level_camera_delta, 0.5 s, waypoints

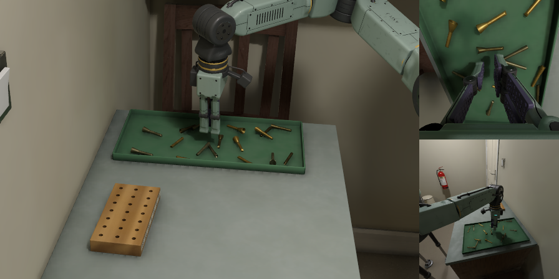R 32 734 1399, 2 99 12, -22 12 -97, 16. Base. Camera 790, 2 49 87, 100 -4 0

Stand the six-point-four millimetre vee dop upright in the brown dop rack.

R455504490498565507500 B500500500
